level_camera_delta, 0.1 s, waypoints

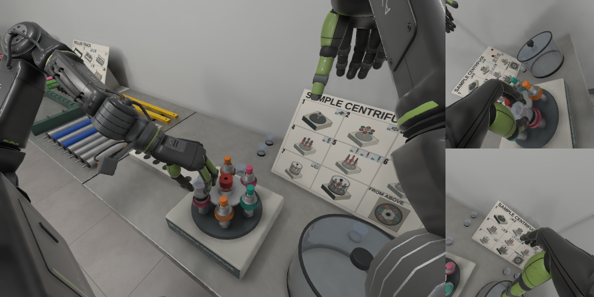R 169 129 328, 0 100 0, 67 0 74, 96, tips 15 -12 123, 21 106 124, 4 106 125, -13 107 122, -28 104 102. L -66 372 327, 19 98 3, -98 19 9, 22, tips 15 -30 123, 25 -66 126, 6 -68 127, -10 -43 56, -22 -42 51. Base. Camera 550, -2 62 78, 100 3 0

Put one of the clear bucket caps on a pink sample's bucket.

R500500500500500500500 L500497500502500499485t503468486i497515495m499521491r500500500l500500500 B500500500
